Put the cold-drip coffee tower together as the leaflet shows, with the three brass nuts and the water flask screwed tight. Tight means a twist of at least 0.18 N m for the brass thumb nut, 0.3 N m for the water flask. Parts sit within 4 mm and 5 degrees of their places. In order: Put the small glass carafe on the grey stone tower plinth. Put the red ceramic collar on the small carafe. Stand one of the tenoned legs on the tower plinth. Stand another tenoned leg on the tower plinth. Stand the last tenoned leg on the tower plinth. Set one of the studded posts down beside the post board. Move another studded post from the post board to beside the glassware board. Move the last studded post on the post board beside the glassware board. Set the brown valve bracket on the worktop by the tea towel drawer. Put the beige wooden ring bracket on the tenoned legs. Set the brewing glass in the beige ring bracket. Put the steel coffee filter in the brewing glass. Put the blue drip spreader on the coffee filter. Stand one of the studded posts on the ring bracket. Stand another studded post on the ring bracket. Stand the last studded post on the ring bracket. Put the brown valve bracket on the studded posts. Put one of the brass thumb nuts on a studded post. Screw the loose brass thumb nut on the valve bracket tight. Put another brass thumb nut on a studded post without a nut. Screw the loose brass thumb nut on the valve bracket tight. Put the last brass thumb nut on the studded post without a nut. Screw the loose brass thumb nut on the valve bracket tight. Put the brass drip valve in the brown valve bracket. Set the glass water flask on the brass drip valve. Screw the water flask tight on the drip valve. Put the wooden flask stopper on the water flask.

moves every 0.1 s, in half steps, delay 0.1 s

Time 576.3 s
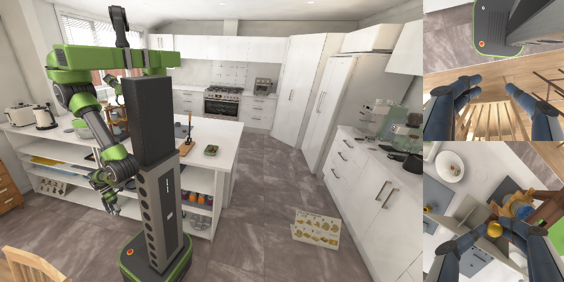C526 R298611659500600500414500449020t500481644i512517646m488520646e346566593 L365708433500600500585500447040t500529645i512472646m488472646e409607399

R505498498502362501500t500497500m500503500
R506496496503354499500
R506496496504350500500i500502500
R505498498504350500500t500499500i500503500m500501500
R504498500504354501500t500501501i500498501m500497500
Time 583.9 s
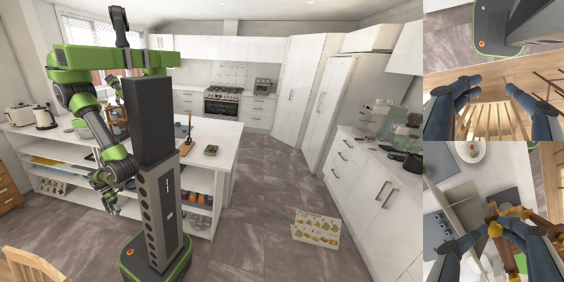C526 R297611659498600499442498419016t500484644i512515645m488518646e350579590 L365708433500600500585500447040t500529645i512472646m488472646e409607399

R507502498
hold
hold
hold
hold
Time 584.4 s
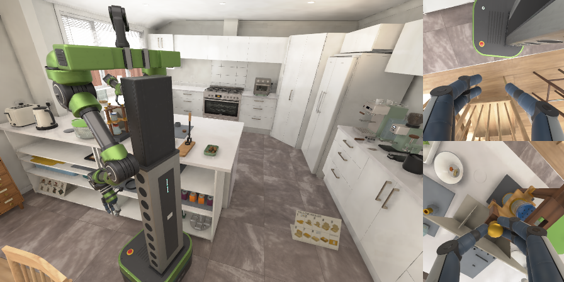C526 R298611659499600500411500455016t500484644i512515645m488518646e346564593 L365708433500600500585500447040t500529645i512472646m488472646e409607399

Rt500524489i500482493m500478491
R503502499500494500500t500510496i500492497m500490497
R503502499500460500500t500499500i500501500m500501500
R503502499500418500500t500498500i500502500m500502500
R503502499501382498500t500498500i500503500m500503500
R503500499501362498500t500497500i500503500m500504500
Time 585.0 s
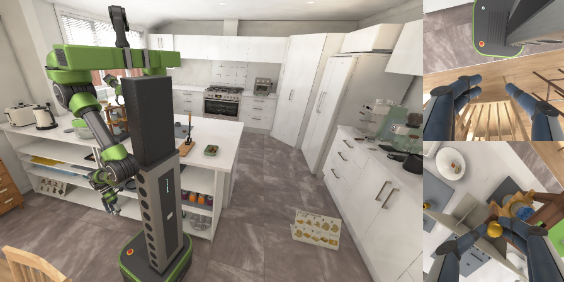C526 R298611659499600500419499442020t500481644i512517645m488520647e347570592 L365708433500600500585500447040t500529645i512472646m488472646e409607399

R503498497503352499500t500495500i500506500m500504500
R505496498504350500500t500494501i500505501
R505496498504350501500t500496501i500504501
R504496500504352501500t500501501i500499501m500497500
R504494501504384501500t500510500i500496500m500490500
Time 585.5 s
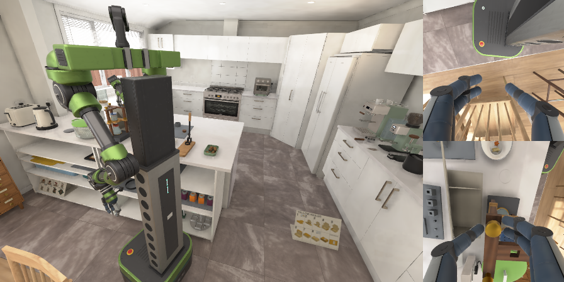C526 R298612659500600499501499400032t500475645i512523646m488524647e355590587 L365708433500600500585500447040t500529645i512472646m488472646e409607399

R504490501502428501500t500510500i500495500m500495500
Rt500502500i500495500m500495500
R501496498499488502500t500497499i500495500m500499499
R501500496i500495500
R501504496499502502500t500513496i500494498m500492497
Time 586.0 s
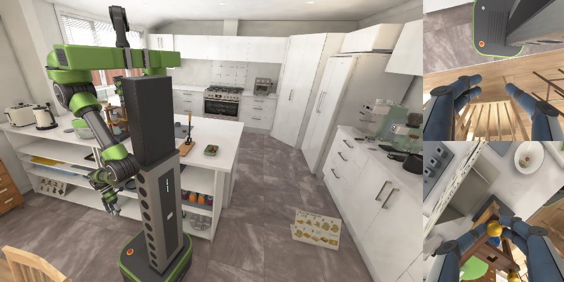C526 R298611659500600500550500414022t500479646i512517647m488519647e360594588 L365708433500600499585500447040t500529645i512472646m488472646e409607399

R503504497500536500500t500523492i500488495m500484495
R501502496500582500500i500488494m500485494
R501502496500620500500t500521491i500484493m500481493
R501502498500642500500t500523489i500482492m500478491
R499502497501650498500t500526487i500480491m500476490
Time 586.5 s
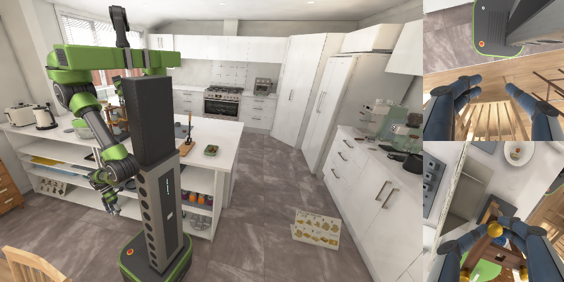C526 R298611659499600499521499402017t500483644i512516646m488518646e358592587 L365708433500600499585500447040t500529645i512472646m488472646e409607399

R501502498501652498500t500528485i500478489m500474488
R501500498501650496500i500478490
R502500501501644496500
R502498501501618496500t500515494i500489495m500486495
R504500500501576496500t500499500i500499500m500499500
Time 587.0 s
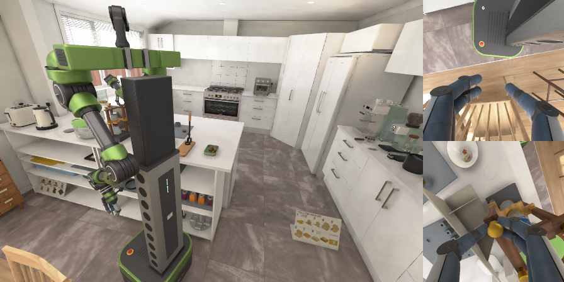C526 R297611659499600499430498429016t500484644i512515646m488518646e349575591 L365708433500600500585500447040t500529645i512472646m488472646e409607399

R505500498501514498500t500498500i500501500m500501500
R505500498500452500500t500498500i500503500m500502500
R505500498500402500500t500498500i500504500m500504500
R505500498500372500500t500496500i500506500m500505500
R505498498503356499500t500494501i500506501
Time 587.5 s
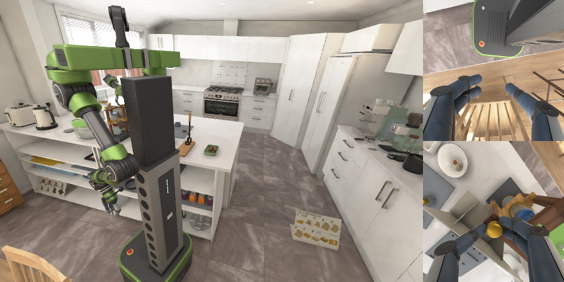C526 R297612659499600499424499436023t500480644i512519646m488521646e348572591 L365708433500600499585500447040t500529645i512472646m488472646e409607399

R505496498503350499500t500496501m500502500
R505496498504350501500
R504496500504350501500
R503496499504366501500t500506500i500495500m500494500
R502490501504406501500t500510500m500490500
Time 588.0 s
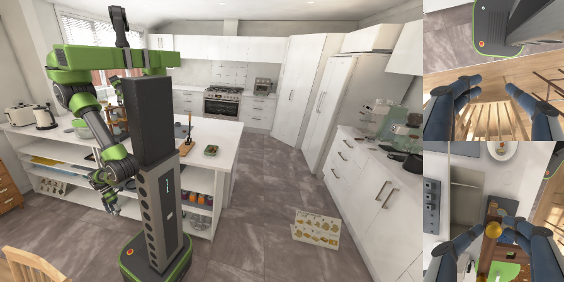C526 R298612658500600499511499401032t500475645i512524647m488524646e357591587 L365708433500600500585500447040t500529645i512472646m488472646e409607399

R502488501t500505500i500495500m500495500
R503492499t500498500i500495500
R503498497499492502500i500495500m500500499
R501502496t500506498i500498499m500496498
R501504496500516500500t500517494i500491496m500488496
